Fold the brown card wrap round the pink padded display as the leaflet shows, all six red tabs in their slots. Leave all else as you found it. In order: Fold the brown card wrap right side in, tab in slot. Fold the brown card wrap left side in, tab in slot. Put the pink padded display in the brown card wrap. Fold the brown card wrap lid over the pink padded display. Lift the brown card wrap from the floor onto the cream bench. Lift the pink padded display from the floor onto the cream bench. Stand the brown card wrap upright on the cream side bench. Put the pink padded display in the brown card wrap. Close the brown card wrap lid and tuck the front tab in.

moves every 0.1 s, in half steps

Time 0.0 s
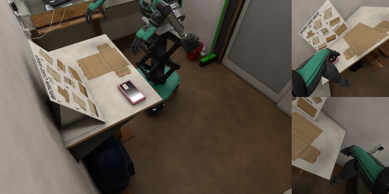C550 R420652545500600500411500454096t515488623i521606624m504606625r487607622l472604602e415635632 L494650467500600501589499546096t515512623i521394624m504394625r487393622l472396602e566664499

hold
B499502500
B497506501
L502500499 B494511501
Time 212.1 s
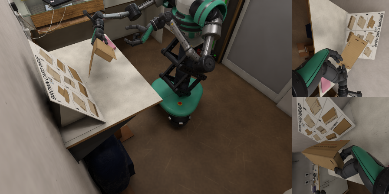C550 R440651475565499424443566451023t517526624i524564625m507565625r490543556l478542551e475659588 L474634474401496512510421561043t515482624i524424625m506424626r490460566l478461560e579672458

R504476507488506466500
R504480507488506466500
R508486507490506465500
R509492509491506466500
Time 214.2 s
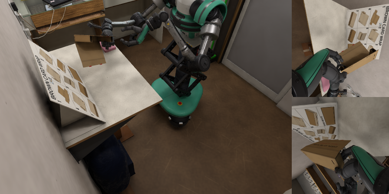C550 R444644480531442424490577437023t516527624i524563625m506566625r490543556l478542551e483679595 L467634470402504518507418557033t515478624i524429625m506430626r490460566l478461560e571672461

L452496483507512483500t500493499i500504500m500504499r500500499l501500498e444482514
L452500492505508488500t500501500i500501500m500501500r500500501l501500500
L454502500503504494500t500496499i500503499m500502499r500500499l500500499
L460502506t500502501i500499500m500498500r500500501l500500501
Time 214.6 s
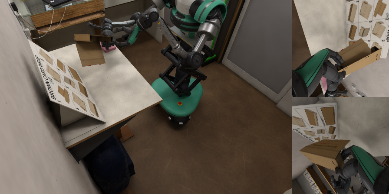C550 R444644480531442424490577437023t515527624i524563625m506566625r490543556l478542551e483679595 L458634469404512525503416553028t515475624i524432625m506432625r490460566l479461559e561668464

L468502508
L474502507
L486500503
hold
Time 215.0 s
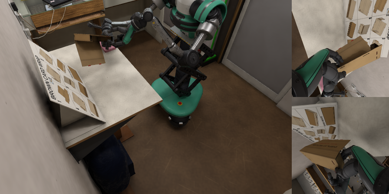C550 R444644480531443424490577437023t515527624i524563625m506566625r490543556l478542551e483679595 L451635470404512525503415553031t515476625i524431625m506431625r490460566l479461560e557667466

hold
hold
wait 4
L502500499497502504500t500494500i500505500m500504500
L502500499495504507500
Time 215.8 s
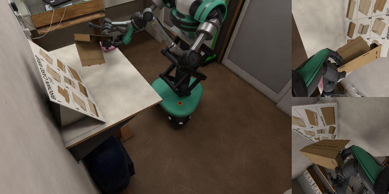C550 R444644480531443424490577437023t515527624i524563625m506566625r490543556l478542551e483679595 L452635470404511525504416554029t515475625i524432625m506431625r490460566l479461560e558667465

L502498499496504505500t500494500i500505500m500505500
Lt500495500i500505500m500504500
Lt500495500i500505500m500504500
Lt500495500i500505500m500505500
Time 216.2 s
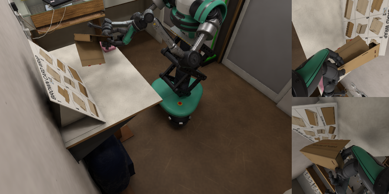C550 R444644480531443424490577437023t515527624i524563625m506566625r490543556l478542551e483679595 L452635470404510526507417555015t515468625i524439626m506437625r490460566l479461560e559668465

Lt500495500i500505500m500505500
Lt500495500i500505500m500505500
Lt500495500i500506500m500505500
Lt500494500i500506500m500505500
